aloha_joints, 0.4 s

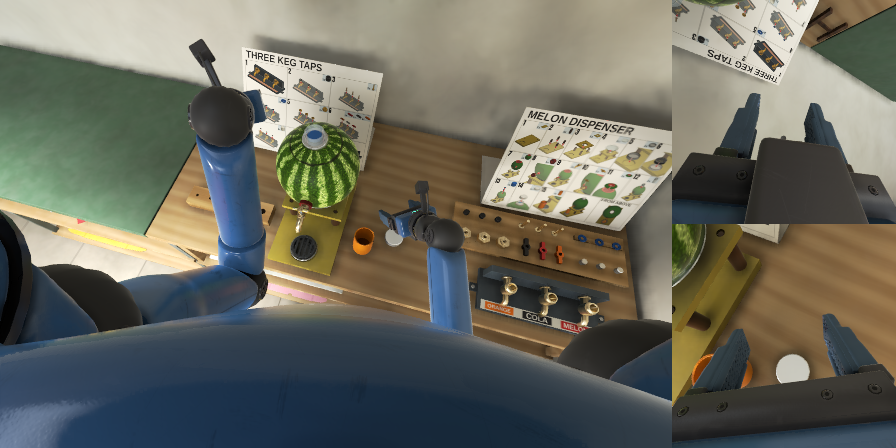R joints -5 -16 117 16 -61 156, 471 -126 125, 61 30 -74, 44 -90 0, 78. L joints -7 14 143 -19 -109 -168, 521 231 413, 72 23 -66, -33 94 -3, 50. Torso joints 741. Base. Camera 90 6 864, 40 4 -91, 9 -100 0
[-0.125, 0.245, 2.493, -0.340, -1.911, -2.923, 0.53, -0.090, -0.275, 2.034, 0.278, -1.066, 2.731, 0.83, 0.741, 0.000, 0.000, 0.000]

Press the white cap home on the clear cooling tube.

[-0.086, 0.248, 2.489, -0.355, -1.896, -2.927, 0.53, -0.123, -0.389, 1.945, 0.214, -0.774, 2.833, 0.83, 0.742, 0.000, 0.000, 0.000]
